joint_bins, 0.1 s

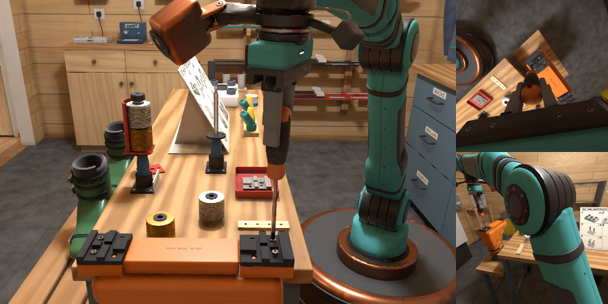R joints 13 21 56 0 102 83, 830 -179 1112, 1 -1 -100, 99 -10 1, 31. Camera 1338 -55 1292, -87 -33 -37, -36 93 1

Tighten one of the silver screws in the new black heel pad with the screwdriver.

128 128 128 128 129 170 50
